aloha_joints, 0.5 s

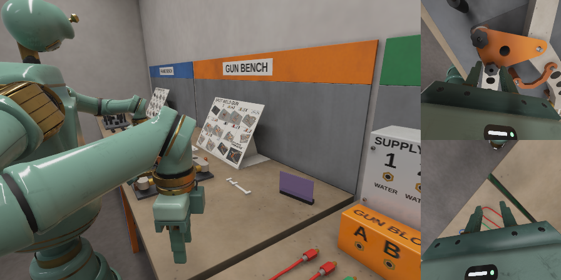R joints 122 109 -117 132 120 -115 97, 271 -450 981, 0 0 -100, 56 83 0, 39. L joints 62 59 -67 130 112 -118 -15, 359 243 938, 0 0 -100, 85 -53 0, 40. Torso joints 341. Base. Camera 167 -782 1287, 44 84 -30, 88 -48 -6
[1.090, 1.032, -1.164, 2.274, 1.958, -2.057, -0.270, 0.36, 2.130, 1.905, -2.035, 2.311, 2.099, -2.000, 1.687, 0.35, 0.341, 0.000, 0.000, 0.000]

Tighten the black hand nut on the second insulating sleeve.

[1.185, 1.054, -1.269, 2.275, 1.942, -1.976, 0.892, 0.36, 2.130, 1.906, -2.032, 2.312, 2.102, -2.003, 1.688, 0.35, 0.340, 0.000, 0.000, 0.000]
